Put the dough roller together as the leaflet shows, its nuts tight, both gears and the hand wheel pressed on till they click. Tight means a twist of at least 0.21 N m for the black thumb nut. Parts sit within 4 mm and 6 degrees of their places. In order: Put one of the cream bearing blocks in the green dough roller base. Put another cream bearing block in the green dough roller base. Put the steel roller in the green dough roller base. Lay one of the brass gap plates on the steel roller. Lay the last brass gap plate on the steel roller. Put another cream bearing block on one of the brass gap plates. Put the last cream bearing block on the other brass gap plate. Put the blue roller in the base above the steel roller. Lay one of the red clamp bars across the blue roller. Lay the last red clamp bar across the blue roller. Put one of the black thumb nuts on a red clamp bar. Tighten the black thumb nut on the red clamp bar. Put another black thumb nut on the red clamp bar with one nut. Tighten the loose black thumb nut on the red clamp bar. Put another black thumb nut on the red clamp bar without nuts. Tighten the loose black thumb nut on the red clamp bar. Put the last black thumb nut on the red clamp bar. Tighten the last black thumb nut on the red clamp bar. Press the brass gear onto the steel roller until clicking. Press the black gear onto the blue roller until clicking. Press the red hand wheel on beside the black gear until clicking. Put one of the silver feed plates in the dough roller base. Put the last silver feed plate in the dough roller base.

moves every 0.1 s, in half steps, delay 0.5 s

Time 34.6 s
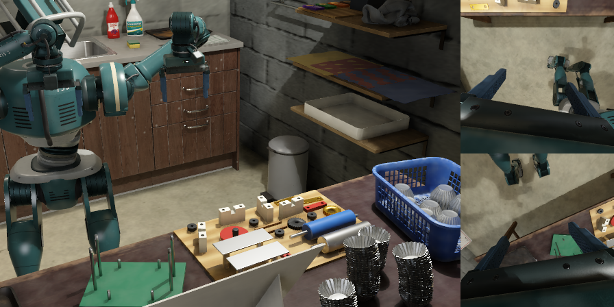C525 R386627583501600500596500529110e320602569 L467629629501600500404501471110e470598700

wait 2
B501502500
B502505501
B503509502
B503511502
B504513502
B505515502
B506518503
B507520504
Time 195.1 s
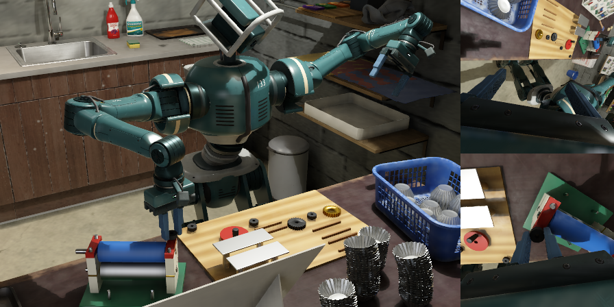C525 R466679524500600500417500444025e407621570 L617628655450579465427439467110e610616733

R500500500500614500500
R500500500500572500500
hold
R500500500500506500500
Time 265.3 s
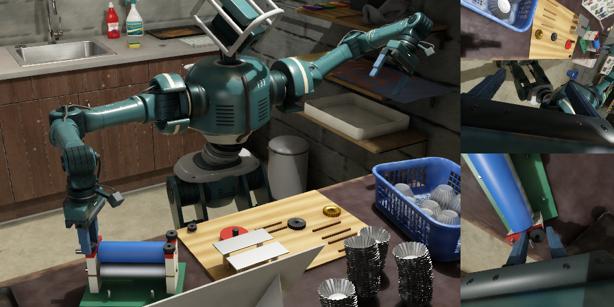C525 R420679511500600500496500400034e394631580 L617628655450579465427439468110e610616733

R498500500500386502500
R500500500500412500500
R502500500500456500500
hold
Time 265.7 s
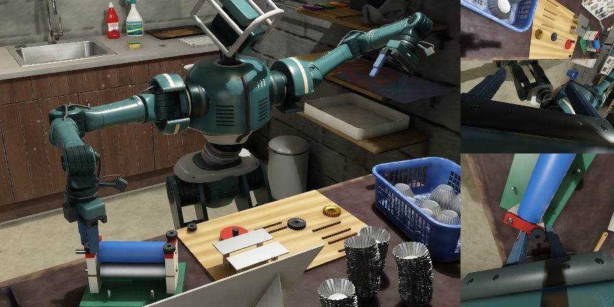C525 R420679511500600500572500430034e394631580 L617628655450579465427439468110e610616733

hold
hold
R500500500500502500466
Re500490502
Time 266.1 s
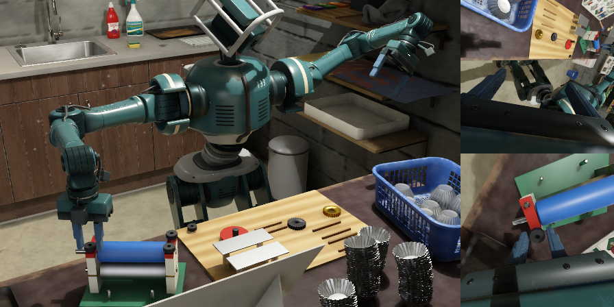C525 R420679511500600500600500494034e394631580 L617628655450579465427439468110e610616733

R500500500500500500500 Le498496500
hold
R500500500500524500500
R500500500500570500500
R500500500500602500500
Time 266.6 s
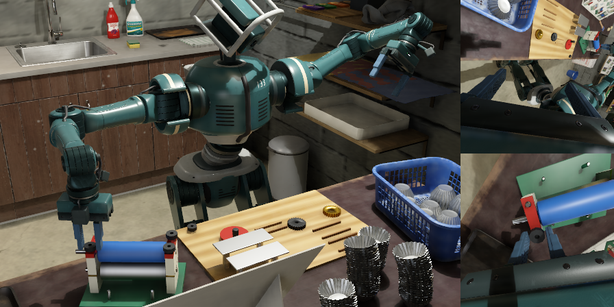C525 R420679511500600500600500495027e394631580 L617628655450579465427439468110e610616733

R500500500500612500500
R500500500500616500500
R500500500500614500500
R498500500500614500500
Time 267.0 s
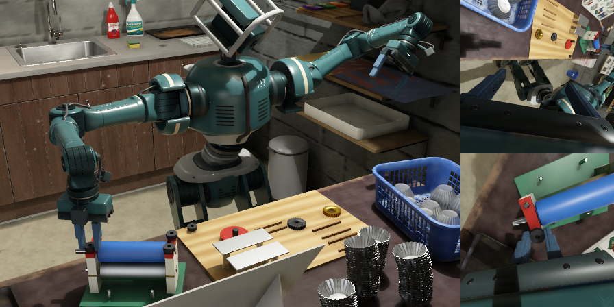C525 R420679511500600500596500472025e394630580 L617628655450579465428439468110e610616733

R498500500500614498500
R498500500500616498500
R498500500500614500500e502494498
R498500500500614500500
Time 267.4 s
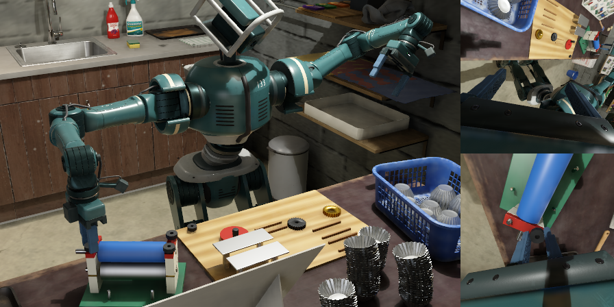C525 R421679511499600500553500415025e394630580 L617628655450579465427439468110e610616733

R498500502500614500500
R498500502500614500500
R498500502502614500500
R498500502502614498500
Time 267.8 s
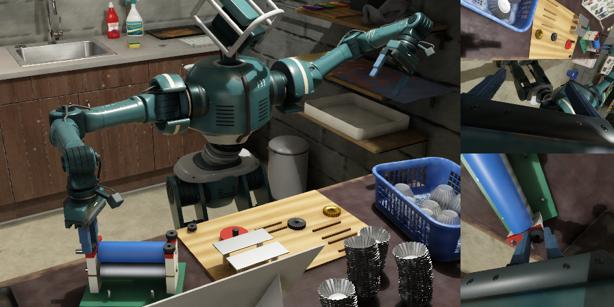C525 R421679511500600500471500404025e394631580 L617628655450579465428439467110e610616733

R500500502500614498500
R500500502502612498500e499494504
R500500502502614498500
R500500502500616500500
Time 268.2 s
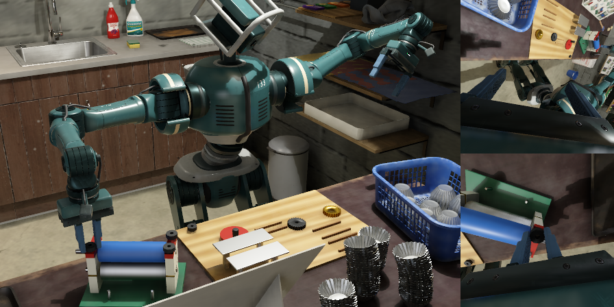C525 R420679510499600500409499458025e394631580 L617628655450579465427439467110e610616733

R500500502500616500500
R500500502500612498500
R500500502500614498500
R502500502500614498500
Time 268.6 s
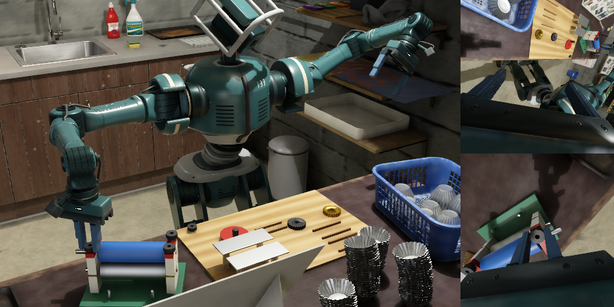C525 R420679510500600500408500539025e394630580 L617628655450579465427439468110e610616733

R502500502500614498500e500494500
R502500502500614498500
R502500500500614498500
R502500500500588498500
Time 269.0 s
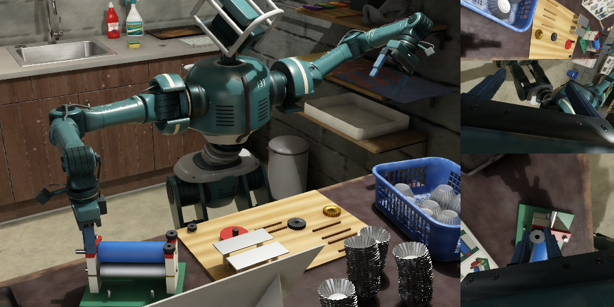C525 R420679511499600500480500598025e394631580 L617628655450579465427439467110e610616733

R502500500500544498500
hold
hold
R502500500500500498514
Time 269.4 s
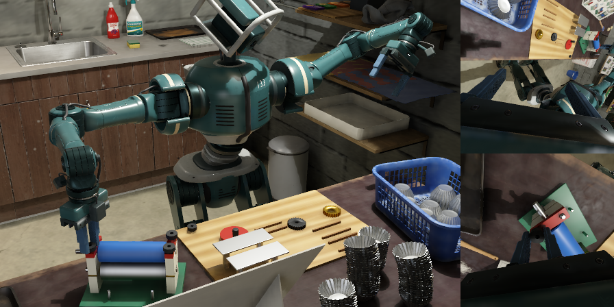C525 R420679511499600500551500586025e394630580 L617628655450579465427439468110e610616733

R502500500500500498509
hold
R498500500
R498500500500492500500
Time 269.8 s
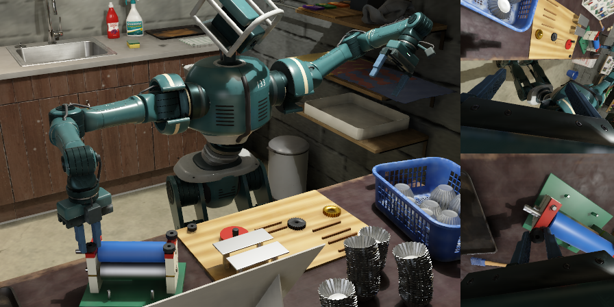C525 R420679511499600500574501567025e394630580 L617628655450579465427439468110e610616733

R500500500500452500500
R500500500500410500500
R500500500500392500500
R500500500500388502500
